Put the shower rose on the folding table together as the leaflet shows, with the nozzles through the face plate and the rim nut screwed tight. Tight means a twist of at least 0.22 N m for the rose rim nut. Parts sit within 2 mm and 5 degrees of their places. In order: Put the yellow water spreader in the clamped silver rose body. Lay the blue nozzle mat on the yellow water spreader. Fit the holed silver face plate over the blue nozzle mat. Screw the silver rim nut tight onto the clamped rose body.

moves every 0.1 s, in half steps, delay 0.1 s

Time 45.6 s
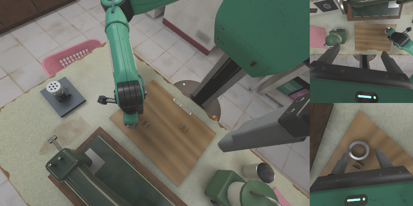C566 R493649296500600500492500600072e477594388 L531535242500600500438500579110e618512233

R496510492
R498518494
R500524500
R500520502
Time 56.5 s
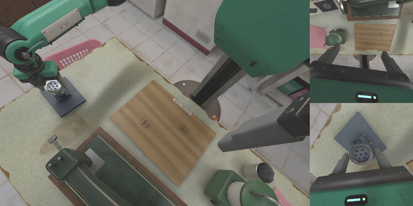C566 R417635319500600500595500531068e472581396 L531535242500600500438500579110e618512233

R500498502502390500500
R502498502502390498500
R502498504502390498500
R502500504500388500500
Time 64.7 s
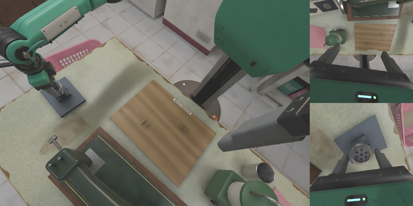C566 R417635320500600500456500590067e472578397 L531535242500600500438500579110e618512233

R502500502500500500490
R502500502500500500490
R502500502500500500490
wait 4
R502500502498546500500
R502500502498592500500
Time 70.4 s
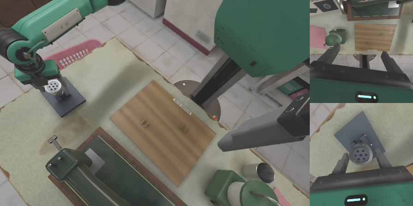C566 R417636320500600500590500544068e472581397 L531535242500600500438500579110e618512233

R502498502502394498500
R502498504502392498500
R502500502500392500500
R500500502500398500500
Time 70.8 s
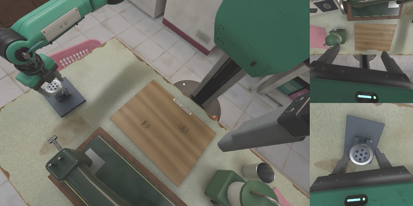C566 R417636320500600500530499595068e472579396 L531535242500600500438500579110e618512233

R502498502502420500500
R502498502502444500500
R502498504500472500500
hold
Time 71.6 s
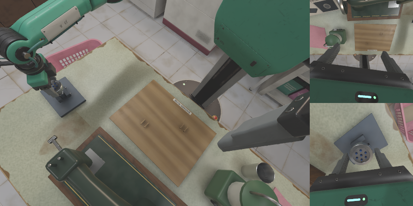C566 R417636320500600500466500594062e472578397 L531535242500600500438500579110e618512233

R502498502500500500490
R502498502500500500490
R502498502500500500490
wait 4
R502498502498544500500
R502498502498590500500
R502498502498606500500
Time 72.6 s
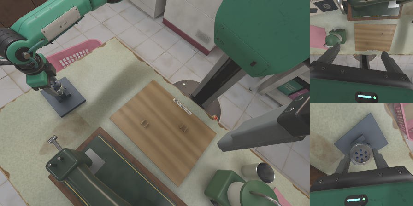C566 R417636320500600500478500598058e472578397 L531535242500600500438500579110e618512233

R502498502498606502500
R502498502496608502500e502514490
R502498502496608502500
R502498502496608502500
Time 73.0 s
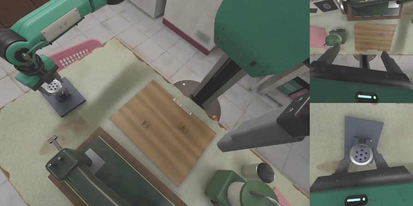C566 R417636320500600501554499584058e472580396 L531535242500600500438500579110e618512233

R502498502496606502500
R502498504496608504500
R502498504498606504500
R502498504498606504500
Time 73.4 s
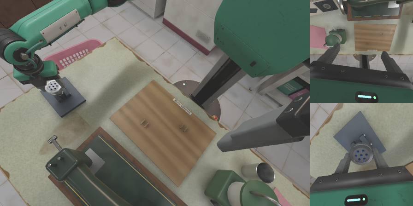C566 R417636319501600501598499519058e472581396 L531535242500600500438500579110e618512233

R502498504498606504500
R504498504498606504500
R504498504500608502500
R504498504500608502500
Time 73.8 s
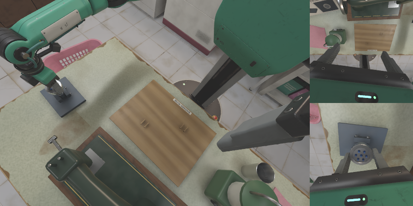C566 R417636319501600499582499443058e472583396 L531535242500600500438500579110e618512233

R504498504500608500500
R504498504500606500500
R504498502500604500500
R504498502498580500500
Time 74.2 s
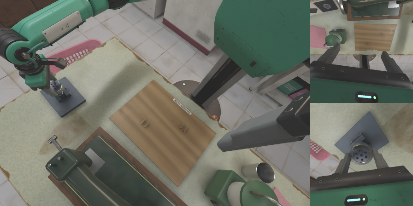C566 R417636320500600500516500401058e473584396 L531535242500600500438500579110e618512233

R504498502498554500500
R504498502498540500500
R504498502498532500500
R504498502498526500500
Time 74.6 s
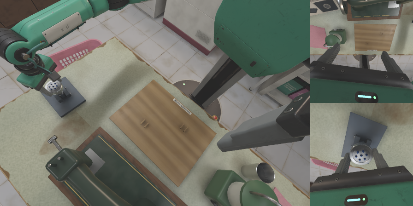C566 R417636320500600501469501405058e473585396 L531535242500600500438500579110e618512233

R504498502498522500500
R504498502498520500500
R504498502498522500500
R504498502498522502500
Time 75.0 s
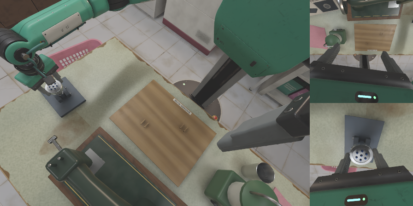C566 R417636320500600501453501412058e473585395 L531535242500600500438500579110e618512233

R504498502498522502500
R504498502498522500500
R504498502498522500500
R504498500498522500500
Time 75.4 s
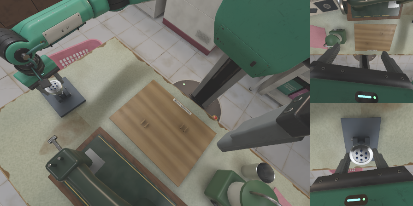C566 R417636320500600501440501420058e473585395 L531535242500600500438500579110e618512233

R504498500498522500500
R504498502498518500500
R504498502498512502500
R504498502498508502500
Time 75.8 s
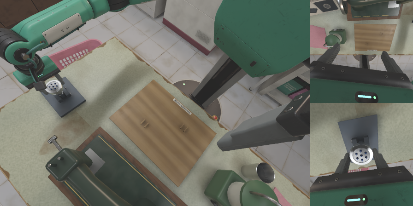C566 R417636320501600501429501430058e473585395 L531535242500600500438500579110e618512233

R504498502498508500500
R504498502498510500500
R504498500498510500500
R504498502498508500500
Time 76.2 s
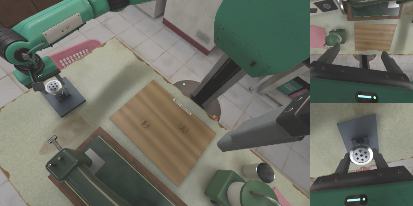C566 R417636320500600501425501434058e473586395 L531535242500600500438500579110e618512233

R504498502498508502500
R504498502498510502500
R504498502500510500500
R504498502500510500500
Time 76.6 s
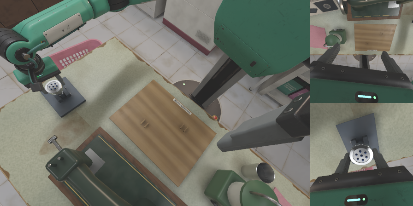C566 R417636320500600500422500437058e473586396 L531535242500600500438500579110e618512233

R502498502500510500500
R502498502500510500500
R502498504498510500500
R502498504498510500500
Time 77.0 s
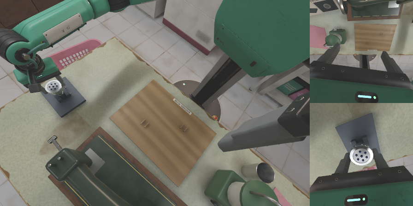C566 R417636319500600500419500442058e473586395 L531535242500600500438500579110e618512233

R502498504500510500500
R502498504500508500500
R502498504500510500500
R502498504500516500500
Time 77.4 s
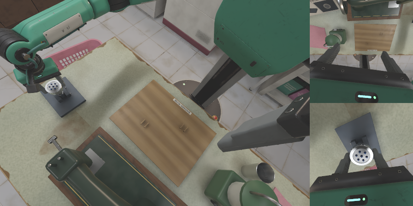C566 R417636319500600500416500446058e473586395 L531535242500600500438500579110e618512233

R502498504500520500500
R502498502500522500500
R502498502500522500500
R504498502498524502500
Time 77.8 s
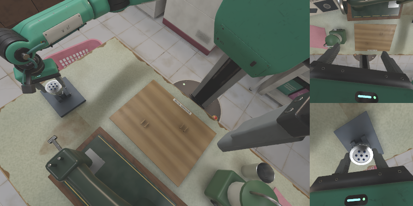C566 R417636320500600500410501457057e473586395 L531535242500600500438500579110e618512233

R504498502498524502500
R502498502498518500500
R502498502500496500500
R502498502500492500500
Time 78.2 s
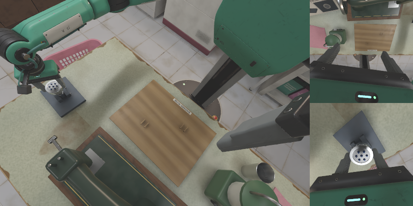C566 R417636320500600500405500467057e473587395 L531535242500600500438500579110e618512233

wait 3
R502498502500500500500
R502498502500506500500
R502498502500508500500
hold
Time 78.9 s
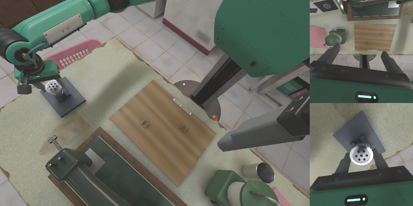C566 R417636320500600500406500467057e474586395 L531535242500600500438500579110e618512233

hold
R502498502500506500515
hold
hold
R502498504
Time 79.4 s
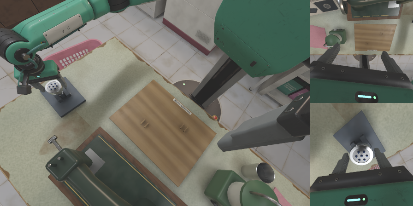C566 R417636320500600501405500468072e474586395 L531535242500600500438500579110e618512233

R502496504
R502480504
R502460502
R500430502
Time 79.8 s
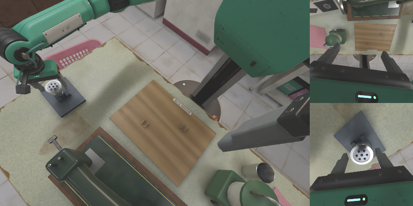C566 R417635320500600501405501469072e473586395 L531535242500600500438500579110e618512233

R502408502498502500500
R502406502
R502420502500500500508
R500440500
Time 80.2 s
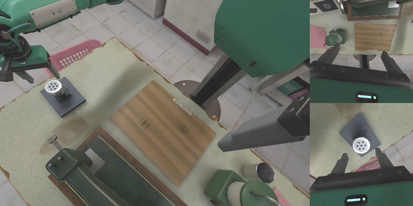C566 R417618320500600500405500470072e472578395 L531535242500600500438500579110e618512233

R500462502
R502482502
hold
hold
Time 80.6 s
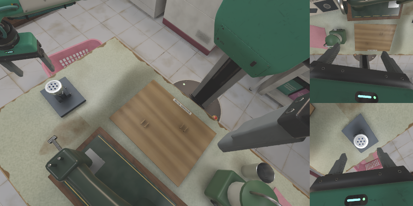C566 R417608320500600500405500470080e472574394 L531535242500600500438500579110e618512233

hold
hold
hold
hold
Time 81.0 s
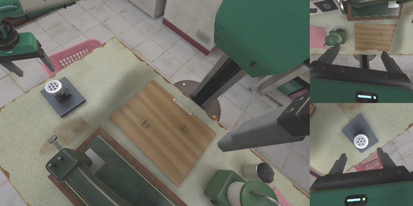C566 R417609320500600500405500470080e472574394 L531535242500600500438500579110e618512233

hold
hold
hold
hold
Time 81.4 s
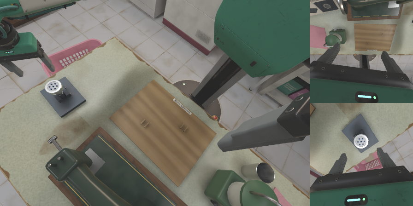C566 R417609320500600500405500470080e472574394 L531535242500600500438500579110e618512233

done
